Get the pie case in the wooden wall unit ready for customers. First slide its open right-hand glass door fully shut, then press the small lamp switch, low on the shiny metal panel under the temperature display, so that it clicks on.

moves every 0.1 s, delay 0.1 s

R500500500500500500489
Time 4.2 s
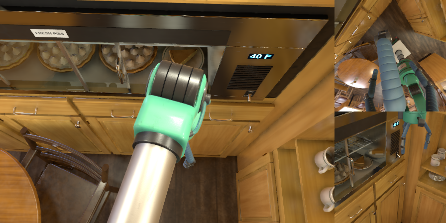C570 R500674296500600500600500497128e464589174

R499500500
R498500501501500500477
R495501503503500499500
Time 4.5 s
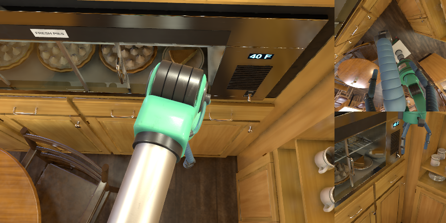C570 R500674296500600500600500497128e464589173

R493503504504499499466
R489505504506499499500
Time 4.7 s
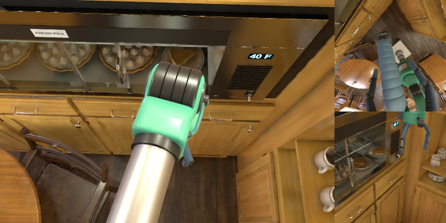C570 R499674296501600502600499497117e463589173

R487508506507499498488
R484508508509499497500
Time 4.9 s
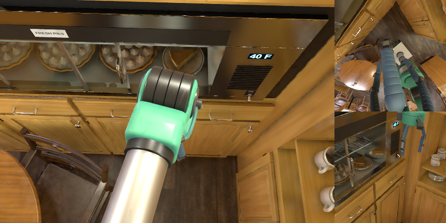C570 R497675297501600506600499497094e462589171

R480511510511498498488
R479512512513498498500
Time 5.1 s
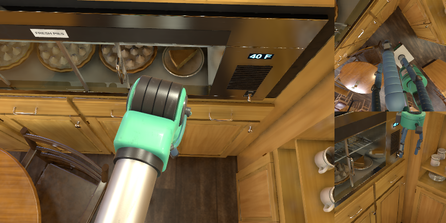C570 R493678300504599514600496498078e460587165

R477513514515498498488
R475513516516498498500
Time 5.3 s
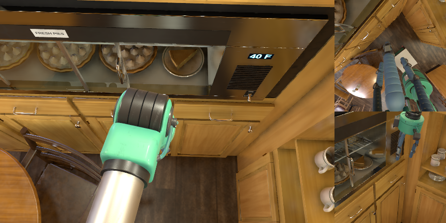C570 R488681302505597523600495499067e458587161

R474513517517498498489
R475512517518498499500
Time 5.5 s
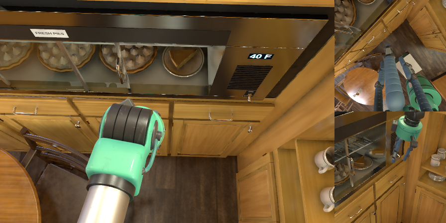C570 R484683305506595532600493500059e457587159

R475512518518498499488
R476512519517498500500
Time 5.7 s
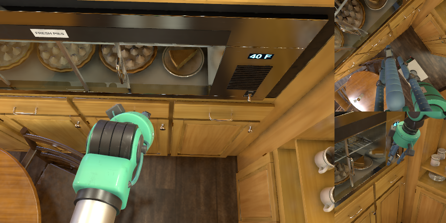C570 R477687310507588546600492500045e455587153

R476512519517498500488
R478512520518498501500
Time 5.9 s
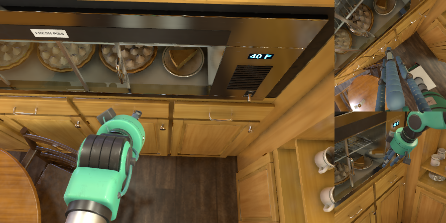C570 R473689313507584554600491501036e455587153

R478513520518498501488
R480513521518499501500
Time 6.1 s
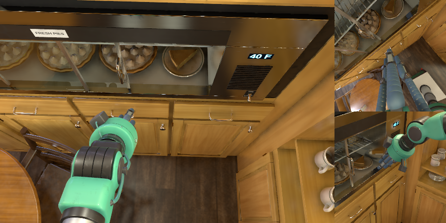C570 R468691317506576564600492501025e454588152

R479512521518499502492
R480511521518498502500
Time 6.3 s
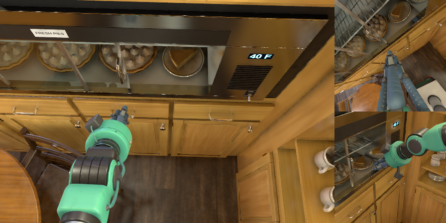C570 R463695323505565576600492500010e454589154

R481511522518498502495
R481511523517499502500
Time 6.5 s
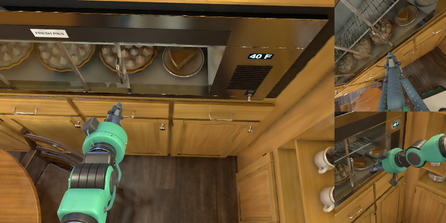C570 R460696327503558582600493501002e453590155

R481510523517499503500
R484508522516498503500
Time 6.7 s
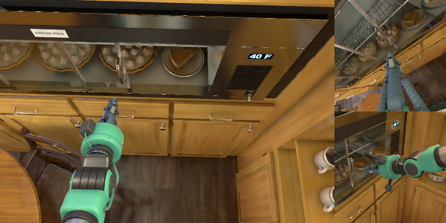C570 R456699331502548588600495501002e453592160

R487508520514498502500
R489507517512499502500
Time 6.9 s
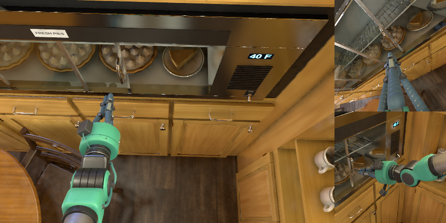C570 R451701337500535594600497502002e452596170

R491506514511499502500
R493505511509499502500
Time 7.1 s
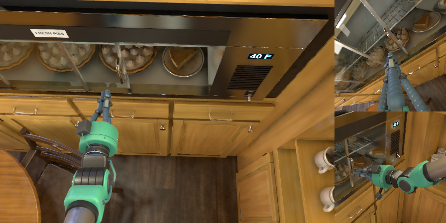C570 R450702340499529596600498502002e452597172

R494504509507499501500
R496503506505500501500
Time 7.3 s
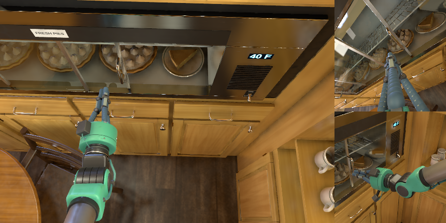C570 R448703343498523597600499502002e452600177

R498502503503500501500
R499501502502500500500
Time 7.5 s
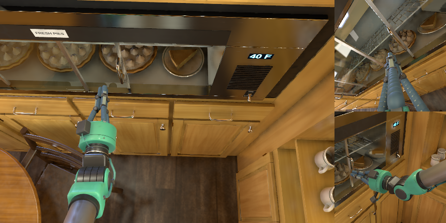C570 R447704344498519598600500502002e451602180

hold
hold
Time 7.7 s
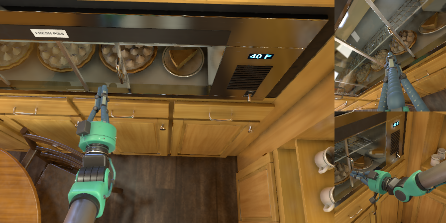C570 R447704345498517598600500502002e451602181

hold
R501500503
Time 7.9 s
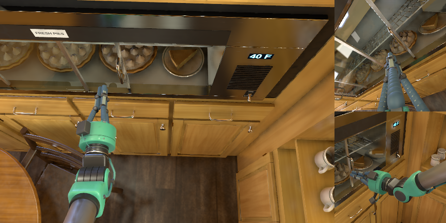C570 R447704345498517598600500502002e451602181

R501501506
R501502511500501500500
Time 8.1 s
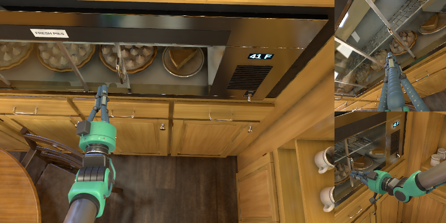C570 R447704345498517598600500502002e451602181

R502503515
R503504519500502500500
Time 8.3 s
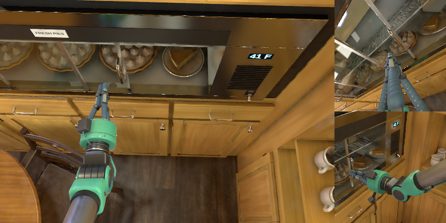C570 R447705347498517598600500502002e451603183

R505504520500502500500
R507504518500502500500
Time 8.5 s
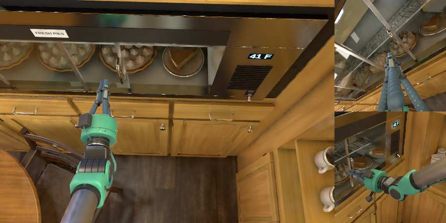C570 R448706351499517599600500501002e451604186

R508502516500502500500
R508502511500502500500
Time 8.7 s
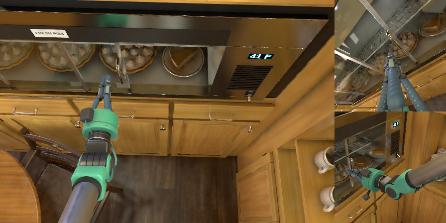C570 R449706356501517598600500499002e451606190

R507501507500502500500
R505501503
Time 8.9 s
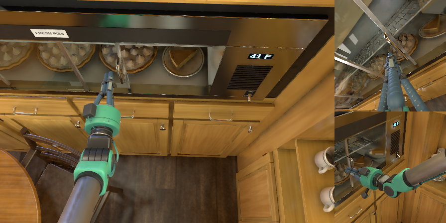C570 R451707359502517598600500498002e452607193

R504501502
hold
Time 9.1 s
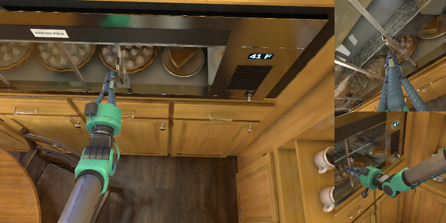C570 R452707359503517598600500497002e452607193

hold
R500499500
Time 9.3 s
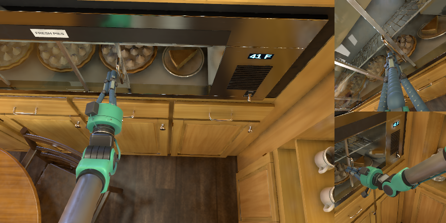C570 R453707359503517598600500497002e452607193

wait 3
R502500500
R503500500
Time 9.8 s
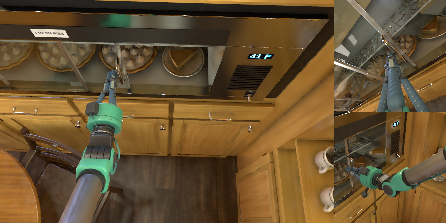C570 R453707359503517598600500497002e452607193

R505499500
R506499499
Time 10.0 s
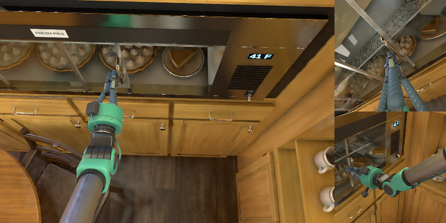C570 R453707360503517598600500497002e452607193

R507499499
R507500500
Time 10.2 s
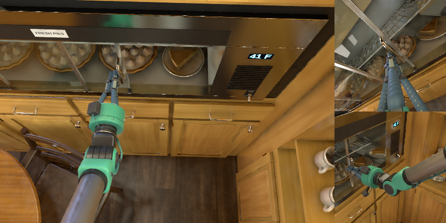C570 R455707359503517598600500497002e453607193

R509500500
R512500500
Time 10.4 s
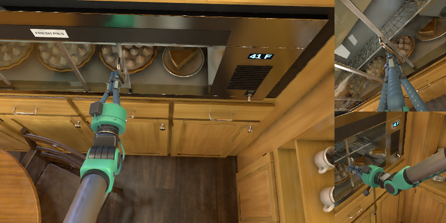C570 R456707359503517598600500497002e453607193

R516500500
R518500500
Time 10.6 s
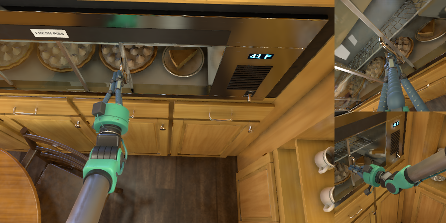C570 R458707359503517598600500497002e454607193

R520500500
R522500500
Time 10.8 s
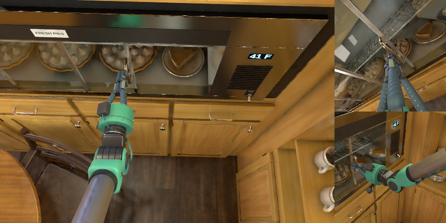C570 R462707359503517598600500497002e455607193

R524500500
R525499500
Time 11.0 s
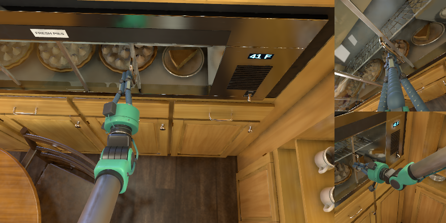C570 R466707359503517598600500497002e457607193

R525499500
R524499500
